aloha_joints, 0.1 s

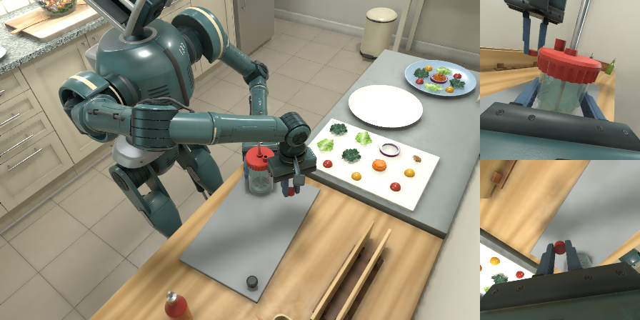R joints 110 10 -123 75 -62 69 93, 524 -43 988, 1 0 -100, -63 -78 -1, 21. L joints 15 42 -54 117 -48 1 -97, 404 -1 947, 53 -85 0, -85 -53 0, 71. Torso joints 422. Base. Camera 791 -590 1715, -43 56 -71, 83 55 -7
[0.256, 0.725, -0.949, 2.044, -0.838, 0.011, -1.690, 0.64, 1.926, 0.166, -2.141, 1.312, -1.075, 1.202, 1.628, 0.19, 0.422, 0.000, 0.000, 0.000]

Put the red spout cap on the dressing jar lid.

[0.253, 0.724, -0.946, 2.044, -0.840, 0.012, -1.692, 0.50, 1.989, 0.174, -2.110, 1.353, -1.046, 1.249, 1.656, 0.00, 0.422, 0.000, 0.000, 0.000]
